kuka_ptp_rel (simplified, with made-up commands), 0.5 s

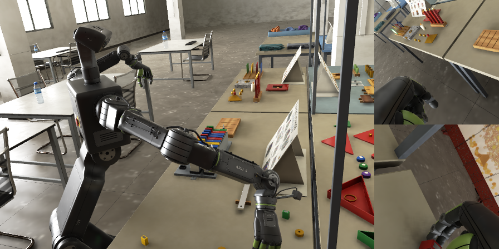R joints 70 73 -106 59 68 -79 105, 304 -690 27, -24 10 -97, -39 -92 0, 10, tips 15 34 124, 24 59 125, 6 59 125, -10 40 65, -21 39 58. L joints 97 96 -72 121 77 -85 44, 379 448 336, 0 0 -100, -94 -34 0, 35, tips 15 -12 124, 15 -81 126, 6 -43 74, -10 -41 66, -22 -39 59. Torso joints 458. Base. Camera -168 -1277 756, 38 85 -36, 89 -44 -10

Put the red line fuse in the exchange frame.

R: PTP_REL {A1 4.31, A2 8.10, A3 1.89, A4 28.89, A5 -12.23, A6 -8.52, A7 3.95}
R: GRIP(0.0)
R: SET_thumb({thumb_x 0.4, thumb_y 4.9, thumb_z -2.8})
R: SET_index({index_x -0.4, index_y -4.6, index_z -1.5})
R: SET_middle({middle_x 0.0, middle_y -3.3, middle_z -1.5})
R: SET_ring({ring_x 0.2, ring_y -0.2, ring_z -3.9})
R: SET_little({little_x -0.2, little_y 0.1, little_z -2.1})
L: GRIP(34.8)
